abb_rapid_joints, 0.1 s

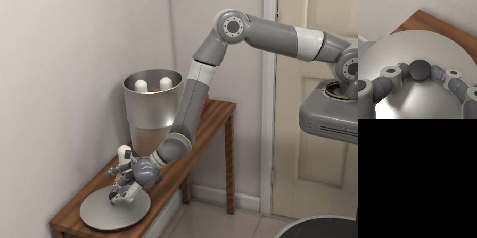R joints -29 64 16 95 18 -36 77, 637 516 723, 60 53 -60, 66 -75 0, 26, tips 0 -22 175, 30 100 175, 0 27 177, -30 100 175. Torso joints 705. Base. Camera -245 1401 1640, 50 -73 -47, -84 -53 -7
MoveAbsJ [-29.0,64.0,16.4,94.6,18.2,-36.1,76.7], vmax, fine, tool0;
g_MoveTo 25.9;
Set_thumb [0.0,-21.8,175.4];
Set_index [30.3,99.6,174.7];
Set_middle [0.0,27.4,177.5];
Set_ring [-30.3,99.6,174.7];
Set_torso [704.6];
Set_base [0.0,0.0,0.0];

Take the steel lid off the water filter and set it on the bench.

MoveAbsJ [-28.9,64.2,16.4,94.6,18.2,-36.4,76.7], vmax, fine, tool0;
g_MoveTo 11.0;
Set_thumb [0.0,1.2,165.4];
Set_index [30.3,99.3,174.9];
Set_middle [0.0,-10.3,161.5];
Set_ring [-30.3,99.3,174.9];
Set_base [-0.1,0.0,0.0];
